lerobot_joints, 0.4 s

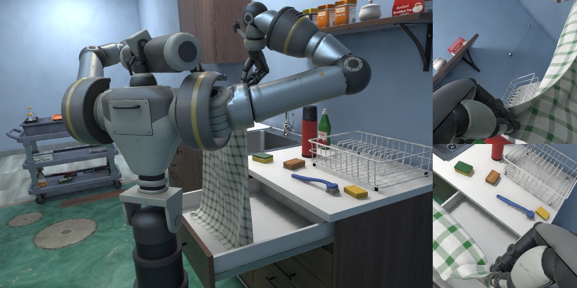R joints 118 71 -62 133 122 -109 117, 299 -205 1346, -20 52 -83, 70 -52 -49, 0, tips 12 30 105, 20 39 104, 5 39 106, -8 36 47, -18 35 43. L joints 128 37 -117 75 -15 59 113, 584 81 1355, 10 -33 -94, -6 94 -33, 0, tips 13 -41 104, 20 -38 104, 5 -43 107, -9 -36 47, -18 -35 43. Torso joints 323. Camera -672 -493 1425, 90 37 -25, 36 -93 -6
{"right_j1.pos": 117.9, "right_j2.pos": 71.0, "right_j3.pos": -62.3, "right_j4.pos": 132.9, "right_j5.pos": 121.9, "right_j6.pos": -108.6, "right_j7.pos": 116.9, "right_grip.pos": 0, "right_thumb_x.pos": 11.8, "right_thumb_y.pos": 30.4, "right_thumb_z.pos": 105.3, "right_index_x.pos": 20.0, "right_index_y.pos": 38.7, "right_index_z.pos": 104.4, "right_middle_x.pos": 5.5, "right_middle_y.pos": 38.7, "right_middle_z.pos": 105.5, "right_ring_x.pos": -8.1, "right_ring_y.pos": 35.8, "right_ring_z.pos": 46.7, "right_little_x.pos": -18.2, "right_little_y.pos": 35.0, "right_little_z.pos": 42.7, "left_j1.pos": 127.8, "left_j2.pos": 36.6, "left_j3.pos": -116.9, "left_j4.pos": 74.8, "left_j5.pos": -14.8, "left_j6.pos": 59.5, "left_j7.pos": 113.1, "left_grip.pos": 0, "left_thumb_x.pos": 13.1, "left_thumb_y.pos": -40.9, "left_thumb_z.pos": 104.2, "left_index_x.pos": 20.4, "left_index_y.pos": -37.8, "left_index_z.pos": 104.0, "left_middle_x.pos": 5.2, "left_middle_y.pos": -43.2, "left_middle_z.pos": 107.3, "left_ring_x.pos": -8.8, "left_ring_y.pos": -35.7, "left_ring_z.pos": 46.8, "left_little_x.pos": -18.4, "left_little_y.pos": -34.7, "left_little_z.pos": 42.8, "t1.pos": 322.8}

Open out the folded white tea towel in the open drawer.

{"right_j1.pos": 118.2, "right_j2.pos": 69.4, "right_j3.pos": -62.3, "right_j4.pos": 131.6, "right_j5.pos": 121.7, "right_j6.pos": -109.0, "right_j7.pos": 117.4, "right_grip.pos": 0, "right_thumb_x.pos": 15.4, "right_thumb_y.pos": 57.7, "right_thumb_z.pos": 93.3, "right_index_x.pos": 15.2, "right_index_y.pos": 27.2, "right_index_z.pos": 99.0, "right_middle_x.pos": 3.1, "right_middle_y.pos": 26.5, "right_middle_z.pos": 97.8, "right_ring_x.pos": -8.2, "right_ring_y.pos": 35.6, "right_ring_z.pos": 46.8, "right_little_x.pos": -17.8, "right_little_y.pos": 34.6, "right_little_z.pos": 43.0, "left_j1.pos": 129.0, "left_j2.pos": 34.7, "left_j3.pos": -115.9, "left_j4.pos": 69.6, "left_j5.pos": -14.3, "left_j6.pos": 63.9, "left_j7.pos": 114.4, "left_grip.pos": 0, "left_thumb_x.pos": 15.8, "left_thumb_y.pos": -64.5, "left_thumb_z.pos": 92.3, "left_index_x.pos": 16.5, "left_index_y.pos": -30.0, "left_index_z.pos": 100.1, "left_middle_x.pos": 3.5, "left_middle_y.pos": -27.1, "left_middle_z.pos": 97.9, "left_ring_x.pos": -9.0, "left_ring_y.pos": -35.9, "left_ring_z.pos": 46.5, "left_little_x.pos": -18.0, "left_little_y.pos": -34.7, "left_little_z.pos": 42.8, "t1.pos": 322.9}
